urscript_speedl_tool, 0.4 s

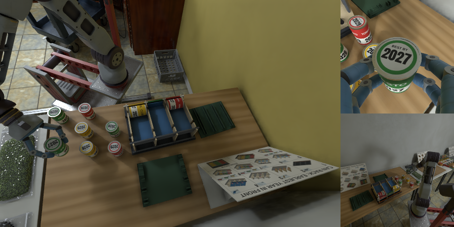R -355 616 153, 63 67 -39, -46 -8 -88, 43, tips 19 -29 146, 18 30 146, -18 31 146, -18 -31 146. Base. Camera 1561, 11 88 46, 99 -12 0

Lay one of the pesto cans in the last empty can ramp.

speedl(in_tool([0.134, -0.161, 0.028, 0.02, -0.59, -0.41]), a=5)
rq_move(198)
set_thumb([0.000, 0.000, 0.000])
set_index([0.000, 0.000, 0.000])
set_middle([0.000, 0.000, 0.000])
set_ring([0.000, 0.000, 0.000])
set_base([0.000, 0.000, 0.000])
